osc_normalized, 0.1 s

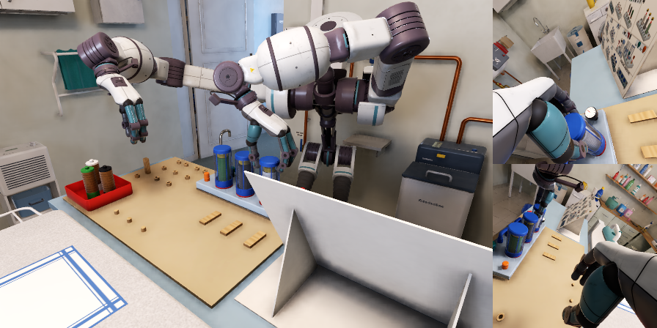R 791 -435 231, 0 0 -100, 47 88 0, 55, tips 21 21 153, 30 96 155, 6 95 155. L 713 -50 160, 0 0 -100, 1 -100 0, 48, tips 22 -23 153, 30 -92 154, 6 -91 154. Base. Camera 1444 192 479, -85 -36 -38, -38 92 -2

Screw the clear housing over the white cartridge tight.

[0.000, 0.000, 0.000, 0.000, 0.000, 0.000, 0.08, 0.000, 0.000, 0.000, 0.000, 0.000, 0.000, 0.000, 0.000, 0.000, -0.003, 0.001, -0.001, 0.004, 0.002, -0.139, 0.47, -0.003, -0.007, 0.002, 0.000, 0.000, 0.000, -0.001, 0.007, 0.001, 0.000, 0.000, 0.000]
